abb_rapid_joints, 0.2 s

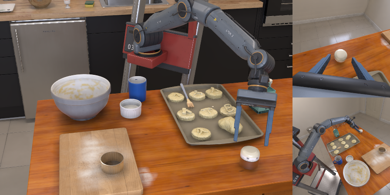R joints -64 54 54 -36 49 65, 569 746 80, 59 19 -79, 30 -95 0, 88. Torso joints 555. Camera 1646 1043 798, -74 -49 -46, -56 83 0
MoveAbsJ [-63.7,53.9,54.5,-36.0,49.2,65.0], vmax, fine, tool0;
g_MoveTo 87.8;
Set_torso [555.0];

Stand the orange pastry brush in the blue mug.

MoveAbsJ [-64.3,46.9,63.9,-34.6,48.6,64.2], vmax, fine, tool0;
g_MoveTo 47.8;
